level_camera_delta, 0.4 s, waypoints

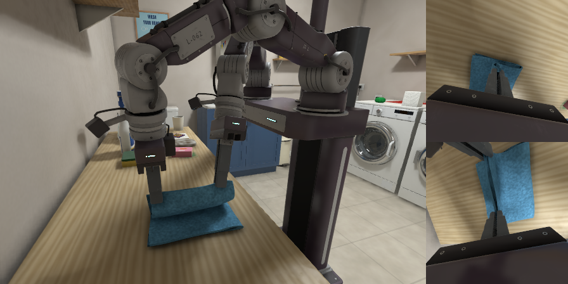R 16 227 428, -12 94 -32, -28 28 92, 4. L -121 239 389, -3 99 17, -28 -17 94, 5. Camera 317, 0 30 96, 100 0 0

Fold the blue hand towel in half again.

R507524478498500499496 L506525479504499503495
